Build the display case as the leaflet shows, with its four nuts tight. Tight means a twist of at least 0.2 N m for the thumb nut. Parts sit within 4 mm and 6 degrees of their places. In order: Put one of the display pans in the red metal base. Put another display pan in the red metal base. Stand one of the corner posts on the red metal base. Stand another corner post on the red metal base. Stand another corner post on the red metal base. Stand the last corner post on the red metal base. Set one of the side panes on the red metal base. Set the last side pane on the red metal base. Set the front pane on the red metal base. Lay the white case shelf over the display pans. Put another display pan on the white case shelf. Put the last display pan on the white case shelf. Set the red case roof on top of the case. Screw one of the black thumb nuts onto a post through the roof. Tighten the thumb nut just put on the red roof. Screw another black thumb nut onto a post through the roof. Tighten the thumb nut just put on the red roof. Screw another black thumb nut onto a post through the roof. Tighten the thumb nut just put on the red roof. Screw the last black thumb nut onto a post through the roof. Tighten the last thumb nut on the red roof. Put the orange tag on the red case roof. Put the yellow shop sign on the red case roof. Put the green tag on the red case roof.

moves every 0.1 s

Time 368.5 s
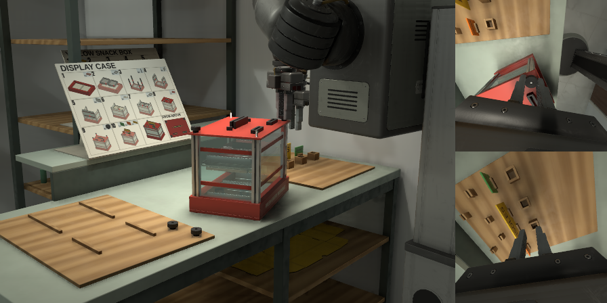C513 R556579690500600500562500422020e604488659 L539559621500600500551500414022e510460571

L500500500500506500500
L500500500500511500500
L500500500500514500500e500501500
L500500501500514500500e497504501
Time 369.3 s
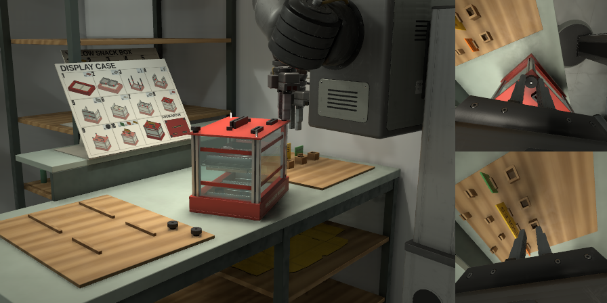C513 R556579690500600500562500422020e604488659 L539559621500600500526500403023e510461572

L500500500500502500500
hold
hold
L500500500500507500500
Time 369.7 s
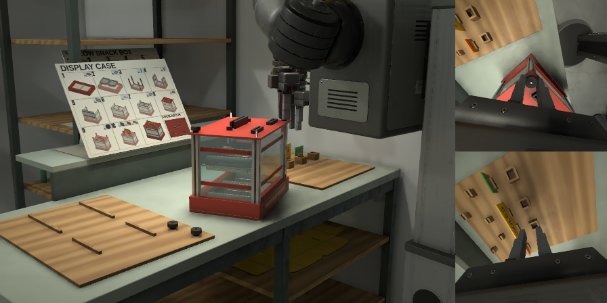C513 R556579690500600500562500422020e604488659 L539559621500600500525500403023e510460572

L500500500500513500500
L500500500500516500500e500500500
L500500501500515500500e497504501
L500500501500511500500e497504501
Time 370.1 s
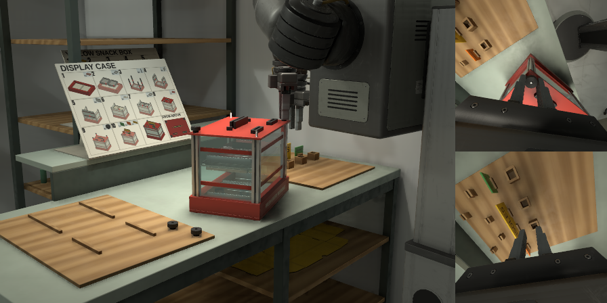C513 R556579690500600500562500422020e604488659 L539559621500600500509500400023e510461572

hold
hold
hold
L500500501501501500514
L500500501501501500511
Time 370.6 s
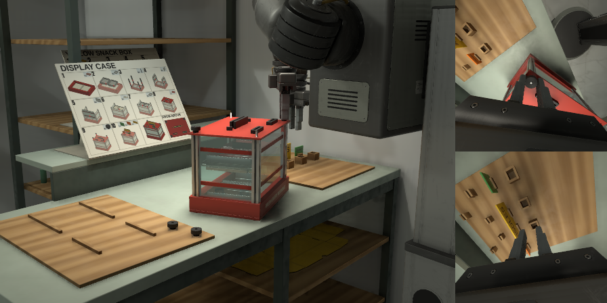C513 R556579690500600500562500422020e604488659 L539559621500600500504500400023e510461572

hold
hold
L500499500500500500500
L500499499
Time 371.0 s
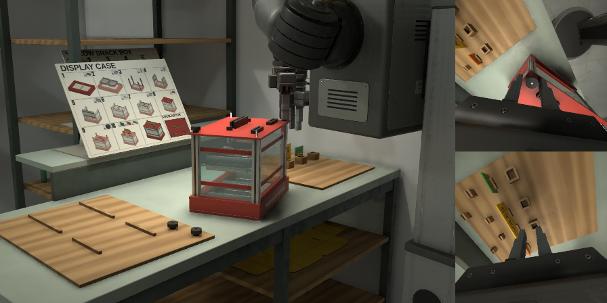C513 R556579690500600500562500422020e604488659 L539559622500600500504500400034e510461572

hold
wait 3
L500500499500500500466
hold
hold
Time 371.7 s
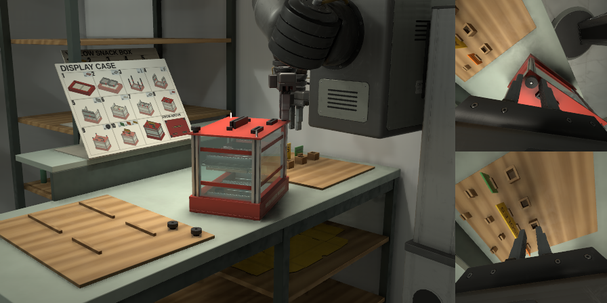C513 R556579690500600500562500422020e604488659 L539559621500600500504500400027e510461572

hold
hold
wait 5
L500500500500507500500
L500500500500515500500
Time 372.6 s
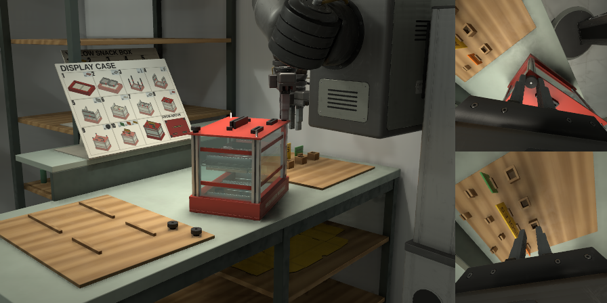C513 R556579690500600500562500422020e604488659 L539559621500600500502500400023e510461572

L500500500500520500500
L500499500500519500500e502499499
L500499500500513500500e500501500
hold
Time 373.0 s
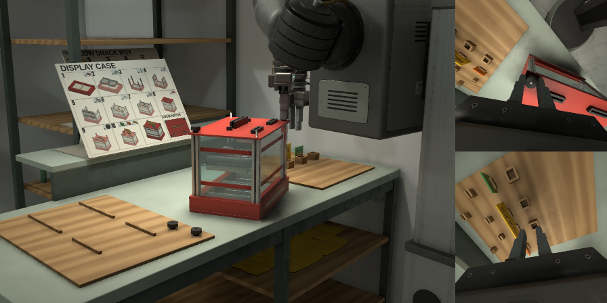C513 R556579690500600500562500422020e604488659 L539559621500600500480500402024e510460571

hold
hold
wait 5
L500499500500500500514
L500499500500500500510
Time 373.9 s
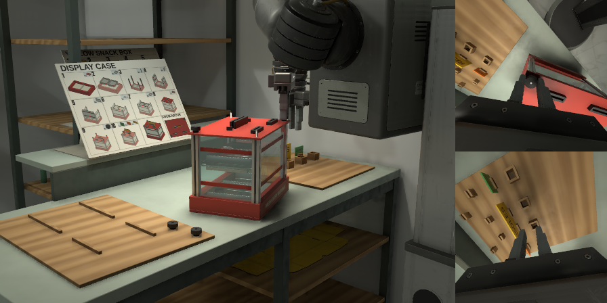C513 R556579690500600500562500422020e604488659 L539559621500600500478500402024e510460571

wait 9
L500500499
hold
hold
hold
L500494500
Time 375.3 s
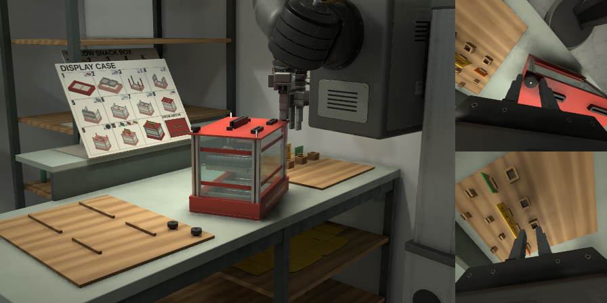C513 R556579690500600500562500422020e604488659 L539559621500600500478500402034e510460571

L500487499
L498480498
L496479496500498500500
L494482494500496500500
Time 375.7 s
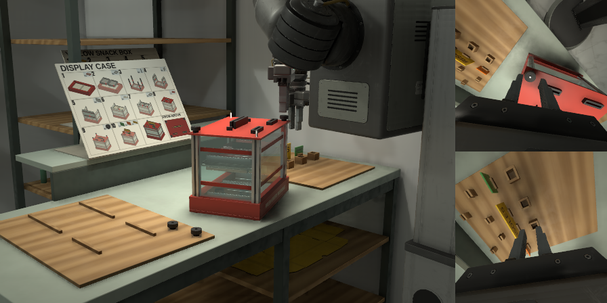C513 R556579690500600500562500422020e604488659 L538554621500600500478500402034e510456569

L491487491500493500500
L486492486500491500500
L482495481500488500500
L478498474500485500500
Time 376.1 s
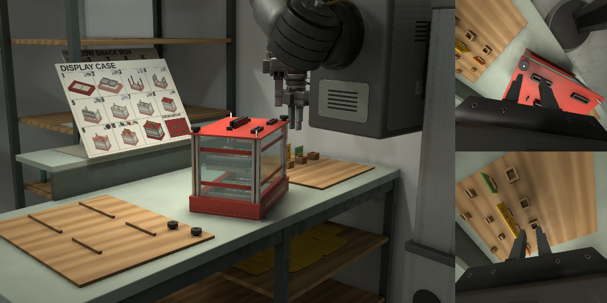C513 R556579690500600500562500422020e604488659 L533549616500600500490500400034e503453565

L475500470500482500504
L472501467500480500500
L471502466500479500500
L470502465499479500500
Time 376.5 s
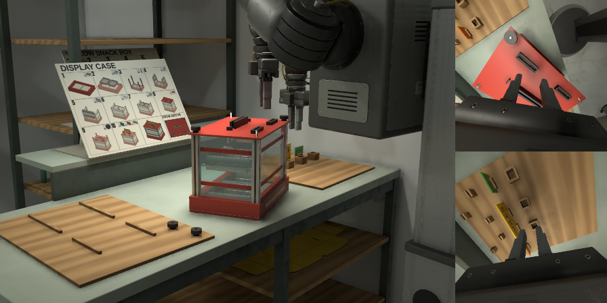C513 R556579690500600500562500422020e604488659 L523549603500600501517501401038e489452557

L471501466499479500500
L471500466500479500500
L472500466500479500500e471497471
L472500466500479500503e472497470
